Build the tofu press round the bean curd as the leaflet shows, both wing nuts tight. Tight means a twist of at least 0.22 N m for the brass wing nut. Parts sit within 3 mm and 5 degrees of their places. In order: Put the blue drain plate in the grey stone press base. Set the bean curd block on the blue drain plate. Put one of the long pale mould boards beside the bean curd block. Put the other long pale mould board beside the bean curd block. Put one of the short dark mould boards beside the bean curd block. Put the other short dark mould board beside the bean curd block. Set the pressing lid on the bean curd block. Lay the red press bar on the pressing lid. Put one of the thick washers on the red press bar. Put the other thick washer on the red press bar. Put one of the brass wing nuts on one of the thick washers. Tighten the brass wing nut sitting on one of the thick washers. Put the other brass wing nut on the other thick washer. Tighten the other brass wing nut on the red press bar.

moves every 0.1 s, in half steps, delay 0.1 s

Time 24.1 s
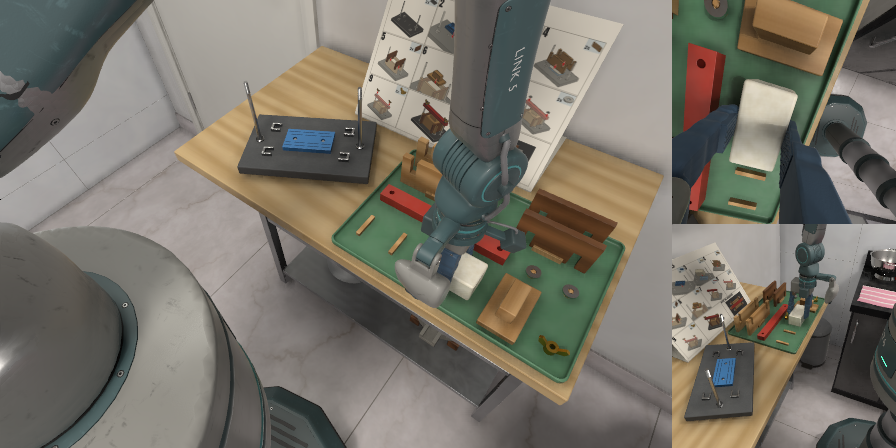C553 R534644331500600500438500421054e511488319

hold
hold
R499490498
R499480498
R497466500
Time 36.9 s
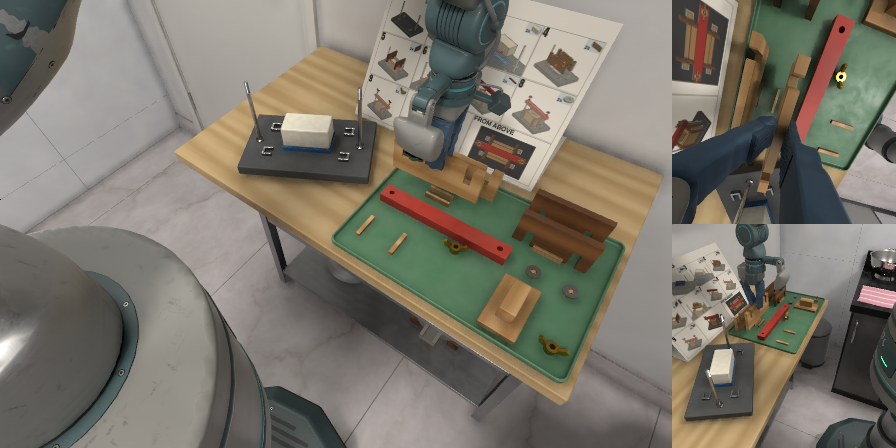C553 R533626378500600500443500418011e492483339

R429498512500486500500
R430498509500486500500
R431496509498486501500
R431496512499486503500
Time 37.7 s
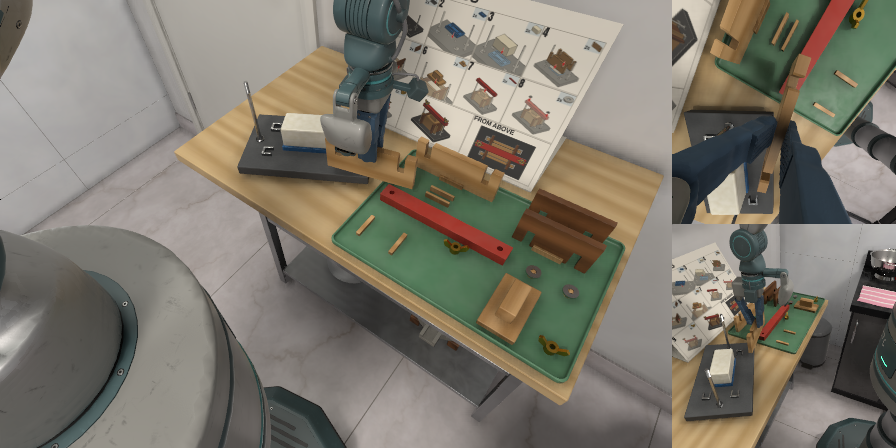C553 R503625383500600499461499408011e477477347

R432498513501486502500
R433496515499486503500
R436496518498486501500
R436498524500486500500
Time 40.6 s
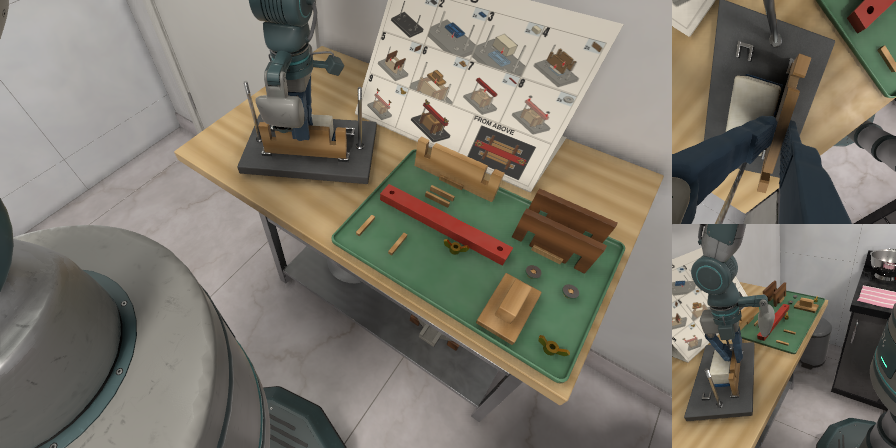C553 R476630403499600498484498401011e460483360

R500504498
R500502498
R500496498
hold
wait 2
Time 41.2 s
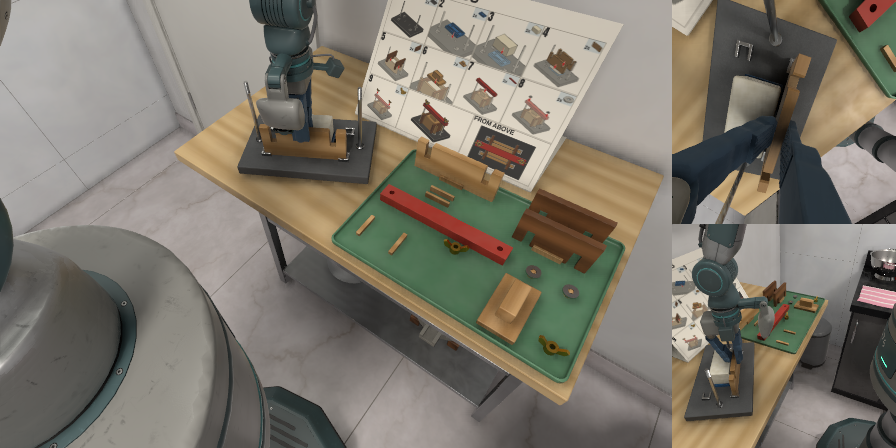C553 R476631403499600498484498401011e460483360

hold
hold
R500498498500500500514
R500498498500500500507
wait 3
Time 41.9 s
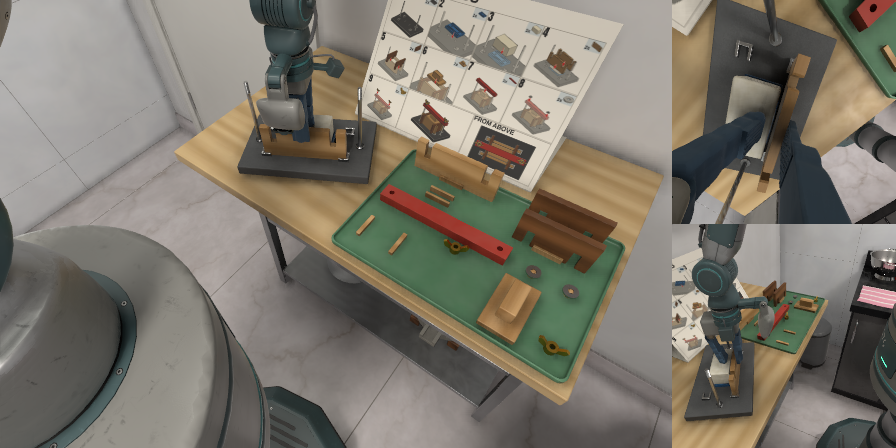C553 R476631403499600498484498401020e460483360

hold
hold
hold
R499492494
R499484492500500500503
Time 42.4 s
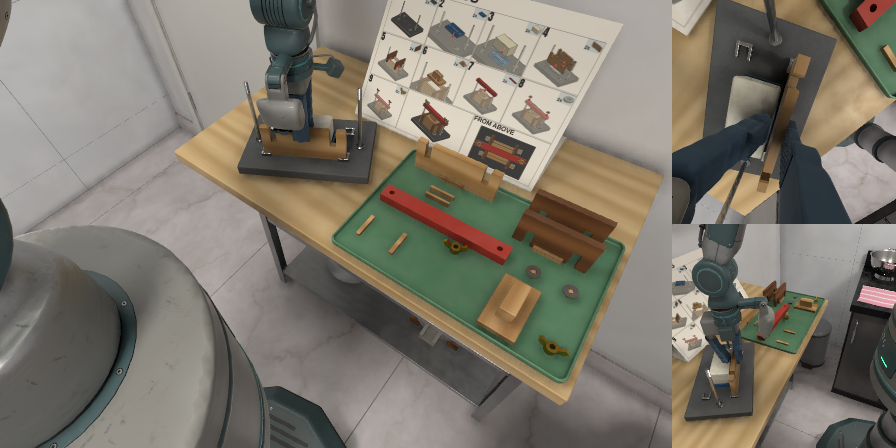C553 R476631403499600498484498401018e460483360

R499474494
R501468496500500500504
R505462493
R512460484500504500500
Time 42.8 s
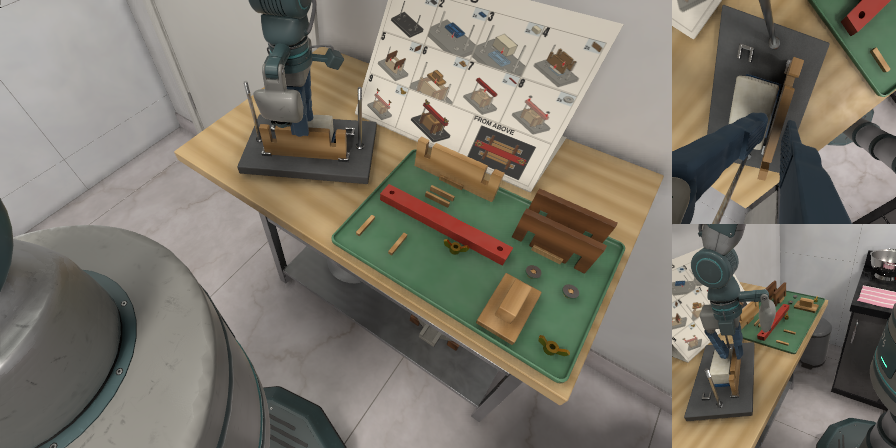C553 R476625402500600498484498401022e460478357

R528472471502508500500
R542488460502512500500
R552496453500516500500
R557498453500516500504
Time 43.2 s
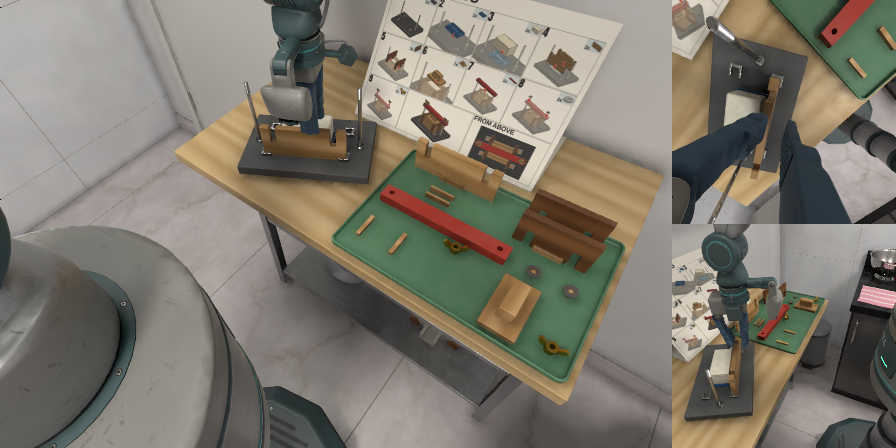C553 R484621395499600499475499403022e465474351

R561500457501516498500
R565500467501516498500
R567500474500514500500
R570502482500514500500
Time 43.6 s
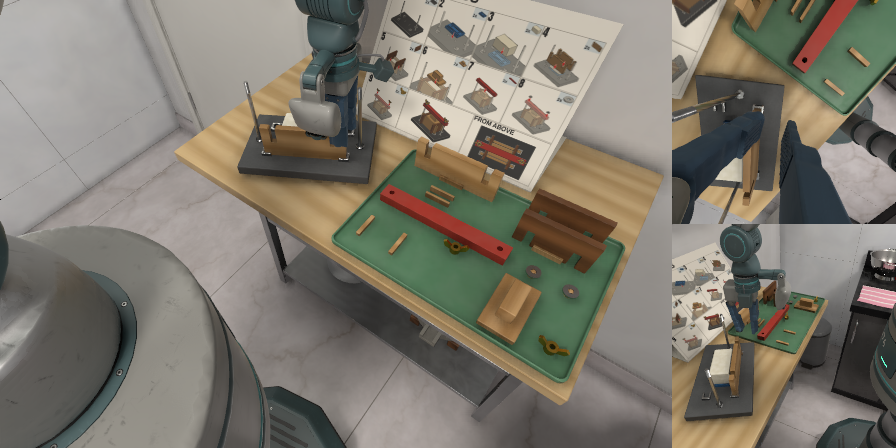C553 R498622387500600500464500407026e474474347

R573502489499514498500
R573502494499514498500
R573500496499512498503
R572502497500512500503
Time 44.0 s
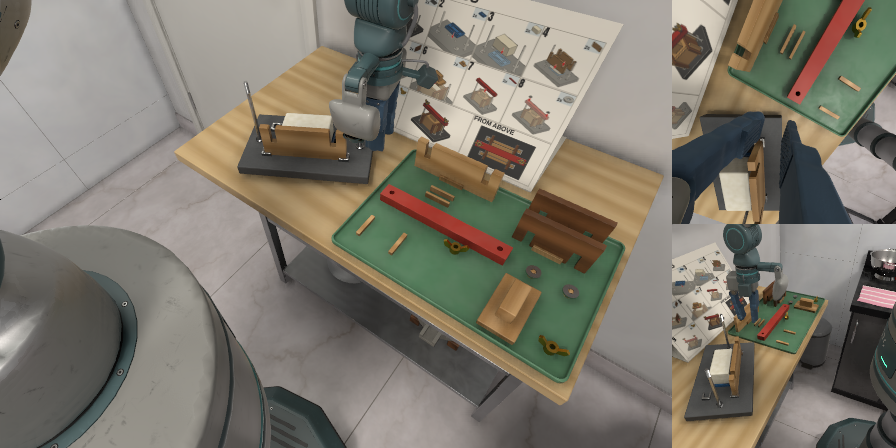C553 R515622386500600500455500411026e482478344

R572502500500514500503
R572500500501514497497
R573500500501512497500
R573502498501512497500
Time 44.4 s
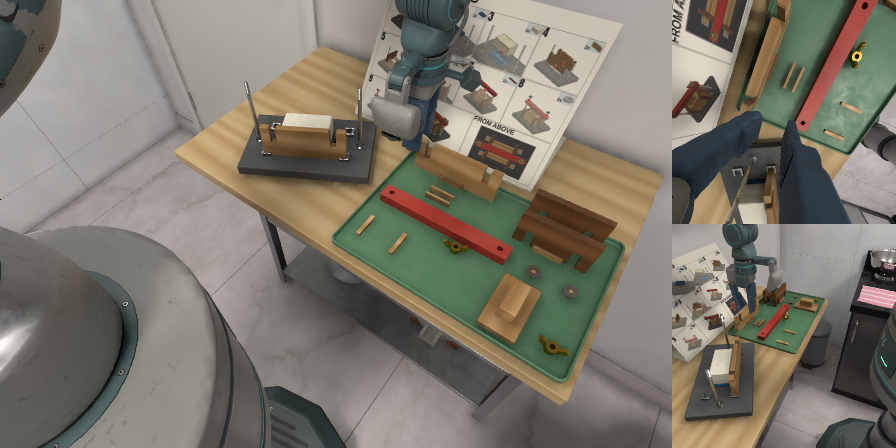C553 R531623386500600500447500415024e490484342

R572504497500512500500
R567508499500512500500
R554524501500510497500
R537538500500506497500
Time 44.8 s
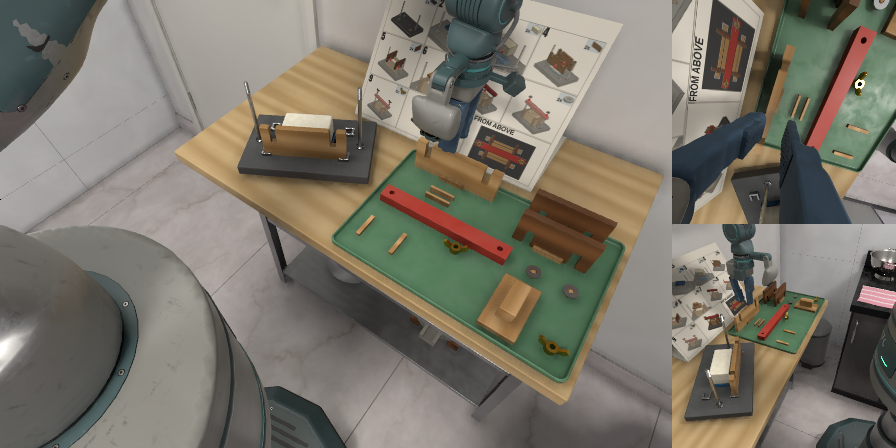C553 R545626386499600500440500420024e498492341

R519542498
R504538499502502499500
R497530500
R497520500
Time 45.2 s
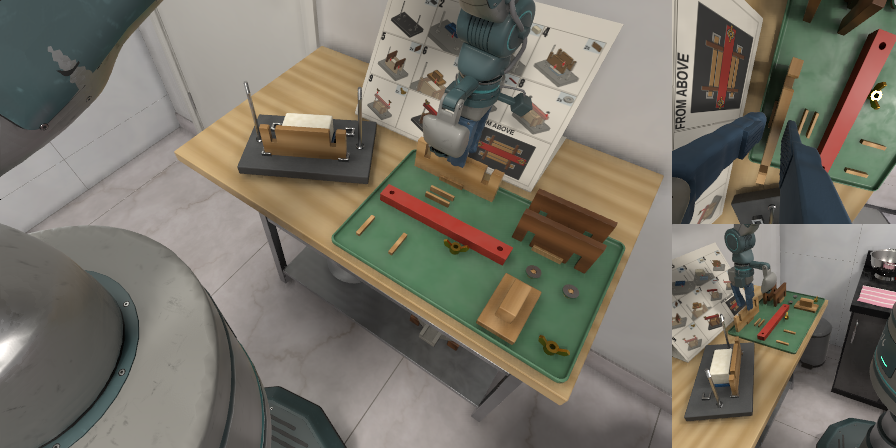C553 R548635386500600500438500421024e501500342

R497510500
hold
hold
hold
hold
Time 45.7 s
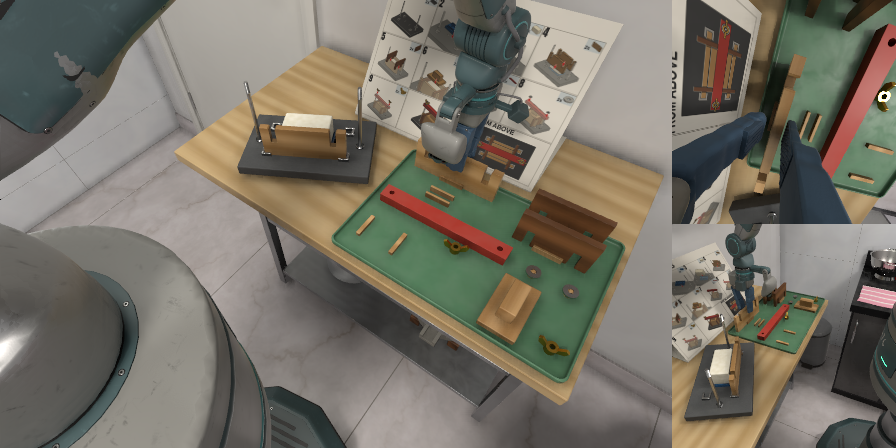C553 R548637386500600500438500421024e501501342

hold
R494496499
hold
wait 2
R498498501500500500496
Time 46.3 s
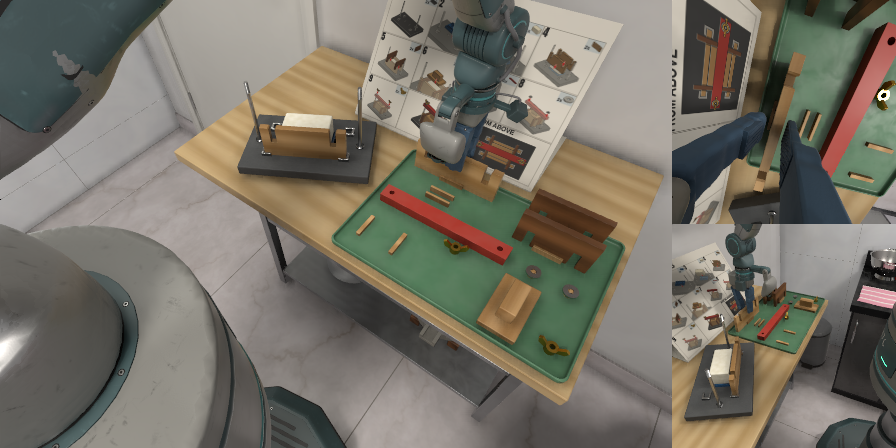C553 R548637386500600500438500421024e501501342

R501498504500500500492
hold
R500496503
hold
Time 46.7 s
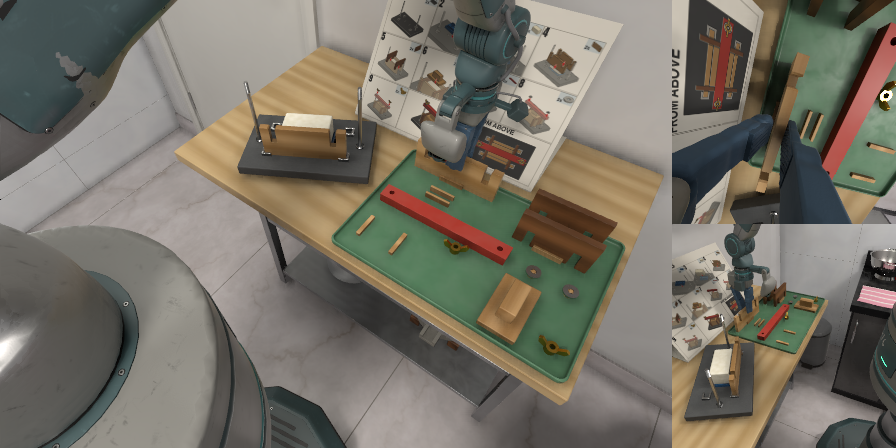C553 R548637387500600500438500421016e501502343

R498496501499500498484
hold
hold
R499498498
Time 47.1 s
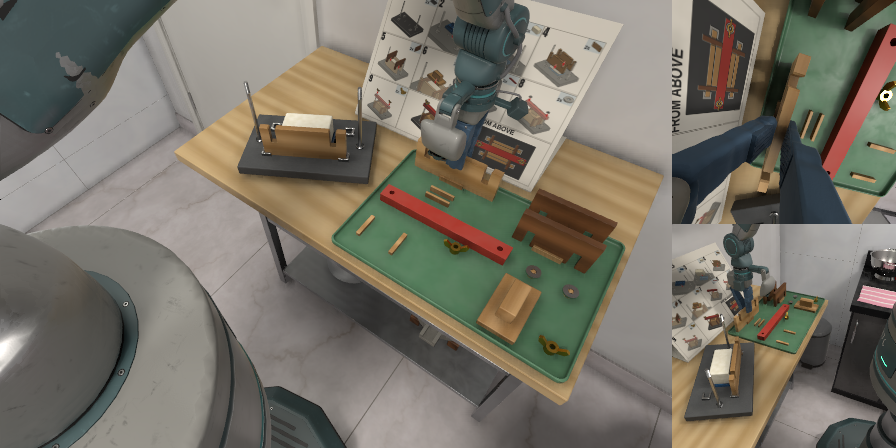C553 R548637387500600500438500421011e501502343

hold
hold
hold
R499484498
R498468497
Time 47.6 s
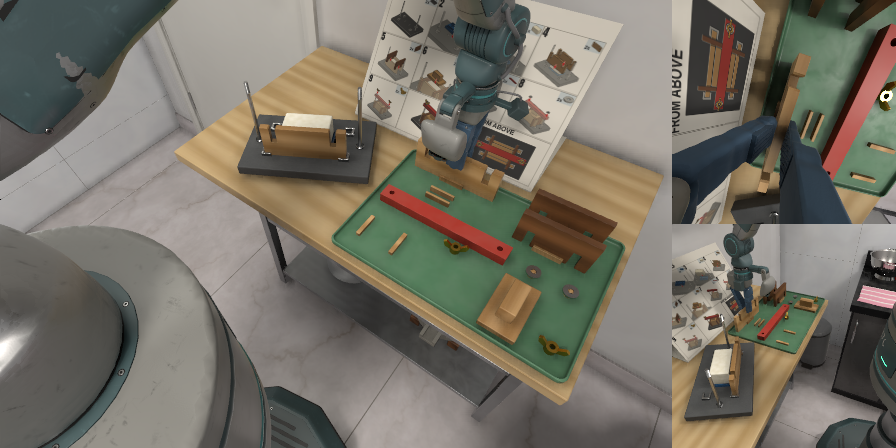C553 R548637387500600500438500421011e501501343

R495450497500502500500
R489442496500508500500
R474446490500520500500
R457458483500532500500
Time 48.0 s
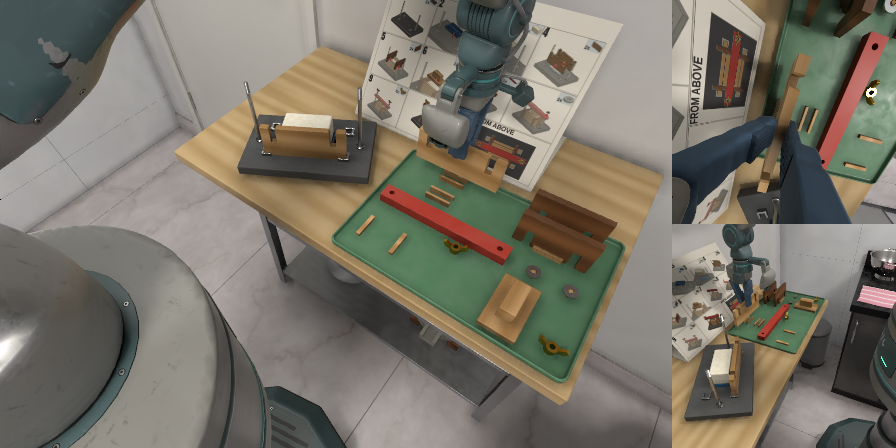C553 R547627387501600500435500424011e498492341

R449470479499536501500
R449476479499538501500
R451480478500538503500
R451482480500538503500
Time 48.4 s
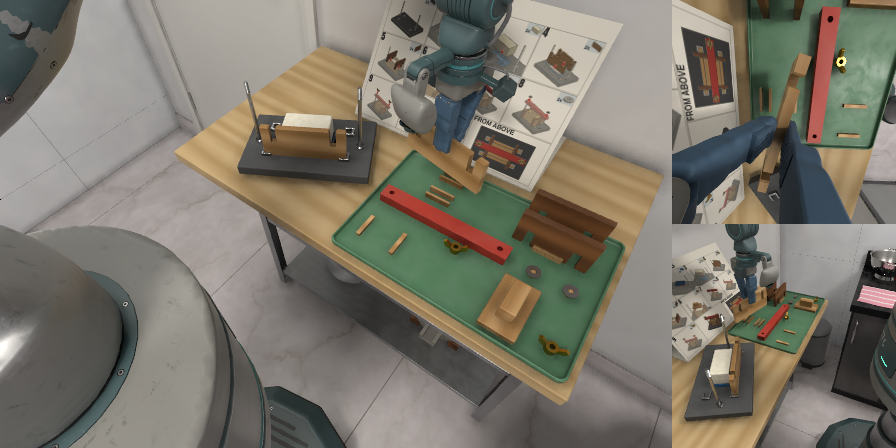C553 R537621382500600500416500445011e493482339

R450482479499538502500
R452482480499538502500
R451482482499538502500
R453482484500536500500
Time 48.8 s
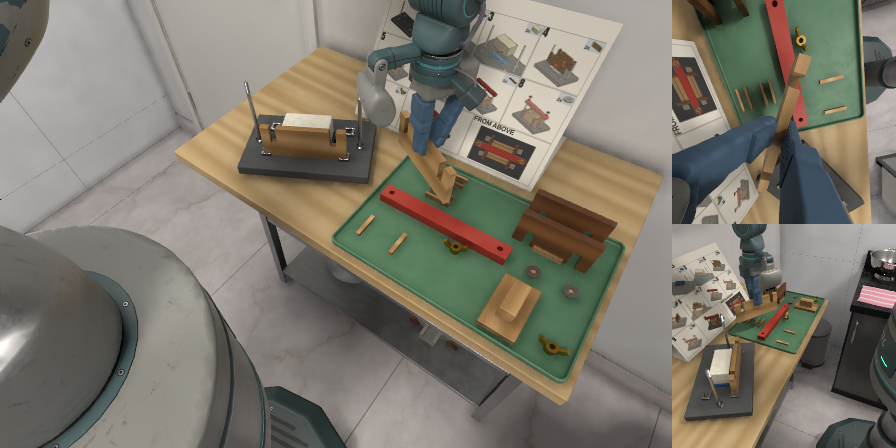C553 R527618378499600500404499471011e488476337

R452484487500536500500
R451486491500538502500
R453486492500538502500
R454488496500538502500
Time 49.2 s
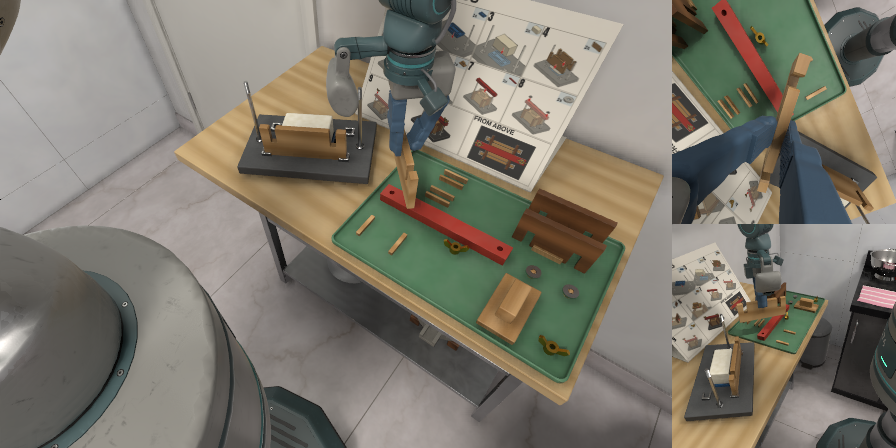C553 R517615376499600500400499499011e482470336

R454488499500538500500
R454490501500538500500
R454490504500536500500
R456490507500536502500
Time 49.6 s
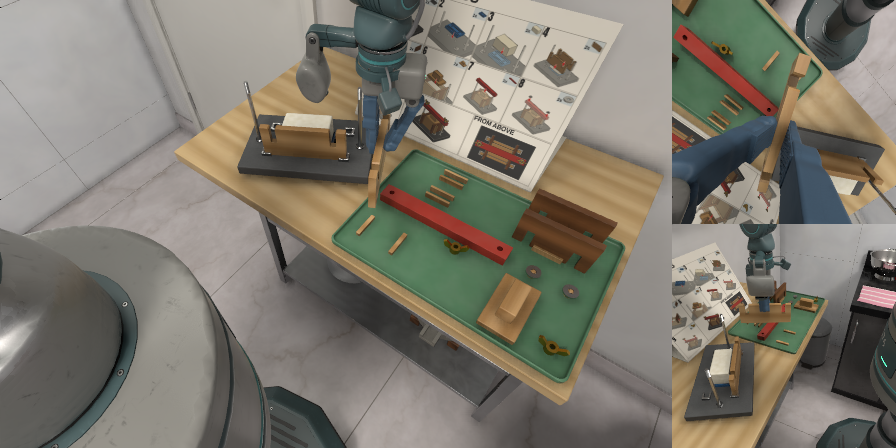C553 R508613376499600500404499528011e477467337

R457490510501538502500
R456492509500538500500
R456494511500538500500
R457494514500538500500
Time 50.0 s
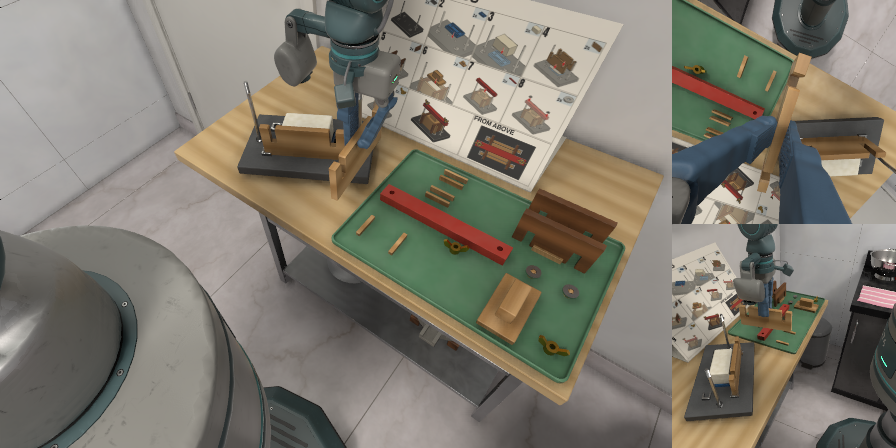C553 R499612378499600501416499554011e472465338

R458494512501538502500
R456494512501536502500
R457494513500536500500
R458494513500538500500
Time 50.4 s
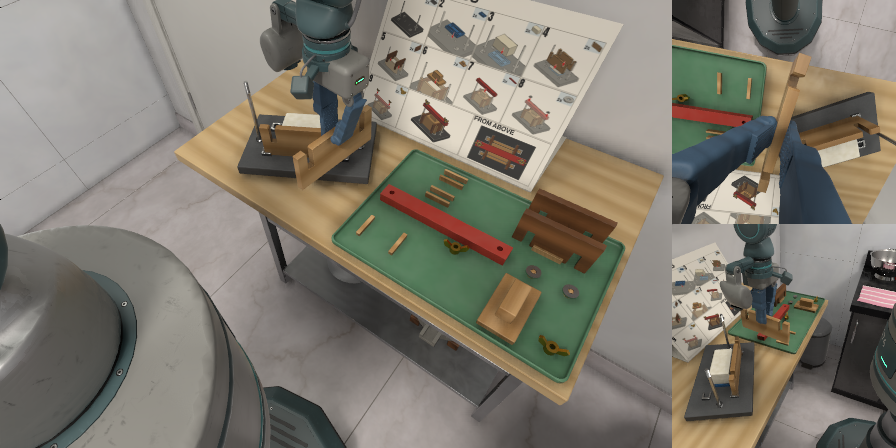C553 R490611381499600501434498575011e466464340

R459494513500538500500
R458494512502538501500
R460494516502538501500
R463496520500538500500
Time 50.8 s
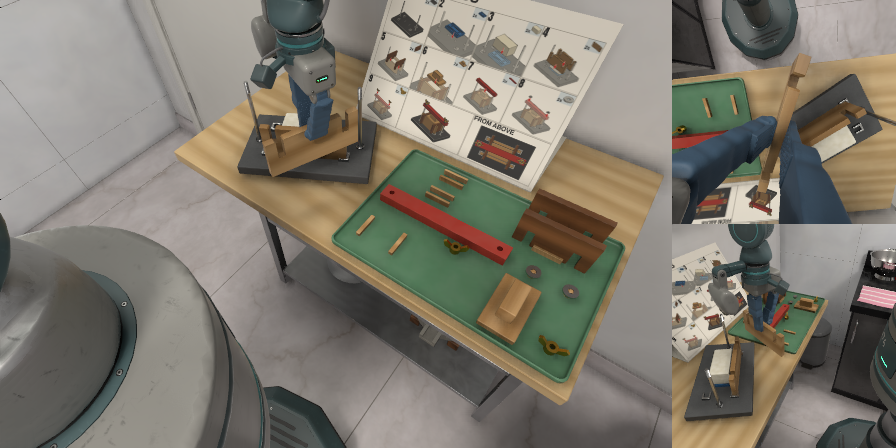C553 R481611385499600502459498591011e461463342

R470496526500538500500
R476496534500536500500
R485494544500536500500
R494496554502538500500
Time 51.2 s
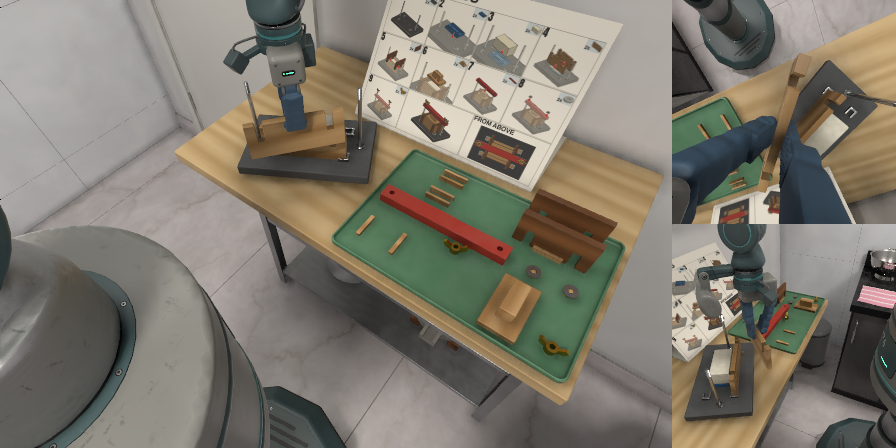C553 R475610391500600501486499599011e457464345

R505496565502538500500
R512498572502534500500
R513498576502524500500
R514498577502512500500
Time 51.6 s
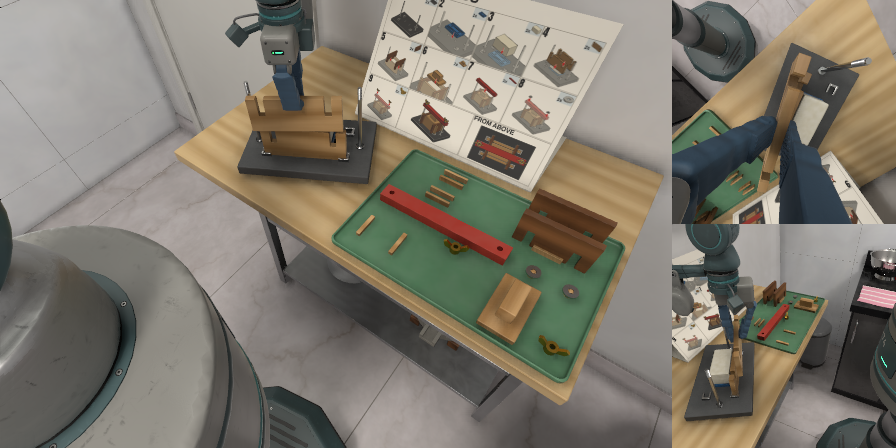C553 R476610406500600501512499599011e457471352

R513498577502504500500
R512504575
R509520557
R508538535
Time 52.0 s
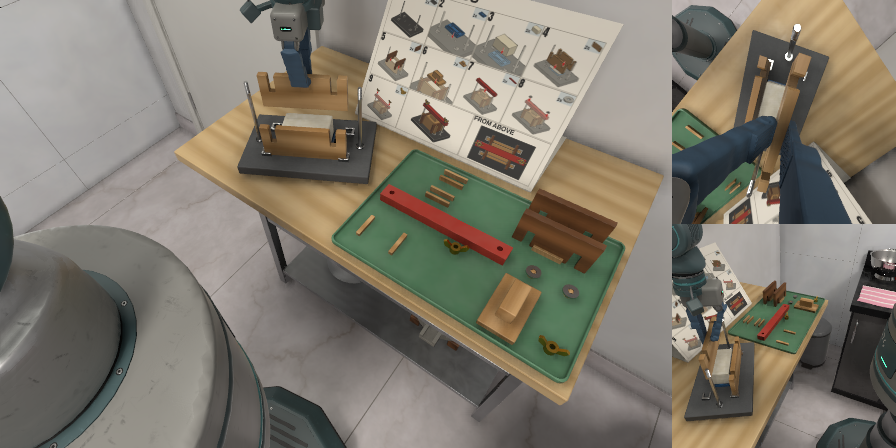C553 R479612423500600502516498599011e458480359

R504546512
R500548498
R499542494
R499534494500500500500
